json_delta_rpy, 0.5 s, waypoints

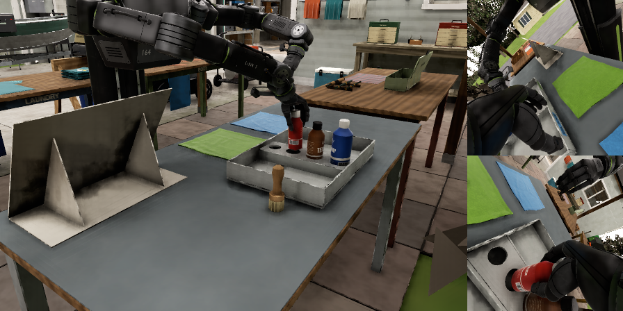R 520 167 933, 26 3 -97, -12 99 0, 35, tips 14 17 105, 19 64 105, 5 66 105, -11 58 102, -23 60 92. L 372 369 1005, 0 0 -100, 1 100 0, 60, tips 13 -3 104, 17 -76 105, 3 -76 105, -11 -76 102, -23 -78 91. Base. Camera 979 -810 1260, -54 76 -37, 82 58 0

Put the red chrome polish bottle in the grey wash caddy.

{"right": {"position": {"x": -1.2, "y": -2.8, "z": -3.7}, "rotation": {"roll": -0.7, "pitch": 2.8, "yaw": 0.0}, "grip": 0.25, "thumb": {"thumb_x": 4.9, "thumb_y": 42.3, "thumb_z": -20.2}, "index": {"index_x": -2.1, "index_y": -25.3, "index_z": -8.0}, "middle": {"middle_x": 0.0, "middle_y": -16.5, "middle_z": -5.1}, "ring": {"ring_x": 0.5, "ring_y": -2.6, "ring_z": -0.7}, "little": {"little_x": 0.1, "little_y": -0.1, "little_z": 0.0}}, "left": {"position": {"x": 0.1, "y": 0.0, "z": 0.0}, "rotation": {"roll": 0.1, "pitch": 0.0, "yaw": 0.0}, "thumb": {"thumb_x": 0.2, "thumb_y": 0.1, "thumb_z": 0.0}, "index": {"index_x": 0.0, "index_y": -0.1, "index_z": 0.0}, "middle": {"middle_x": 0.0, "middle_y": -0.1, "middle_z": -0.1}, "ring": {"ring_x": 0.0, "ring_y": -0.4, "ring_z": 0.0}, "little": {"little_x": 0.0, "little_y": 0.1, "little_z": 0.1}}, "base": {"forward": 0.2, "left": -0.1, "turn_left": 0.0}}
